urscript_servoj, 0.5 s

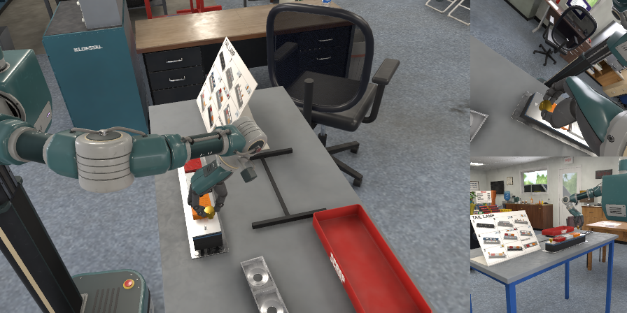R joints 95 31 -112 67 118 -107 -153, 531 -203 129, 0 0 -100, -99 -10 0, 19, tips 14 31 123, 23 65 125, 5 65 125, -10 43 56, -22 42 51. Torso joints 730. Base. Camera 569 -887 828, 4 78 -62, 99 -9 -5
servoj([1.6585, 0.5468, -1.9546, 1.1619, 2.0681, -1.8721, -2.6671])
rq_move(205)
set_thumb([0.014, 0.031, 0.123])
set_index([0.023, 0.065, 0.125])
set_middle([0.005, 0.065, 0.125])
set_ring([-0.010, 0.043, 0.056])
set_little([-0.022, 0.042, 0.051])
set_torso([0.730])
set_base([0.000, 0.000, 0.0000])

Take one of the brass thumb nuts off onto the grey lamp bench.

servoj([1.5883, 0.5816, -1.8763, 0.9343, 2.3196, -1.6638, -2.1079])
rq_move(244)
set_thumb([0.018, 0.062, 0.110])
set_index([0.022, 0.049, 0.119])
set_middle([0.005, 0.050, 0.118])
set_little([-0.021, 0.041, 0.051])
set_torso([0.733])
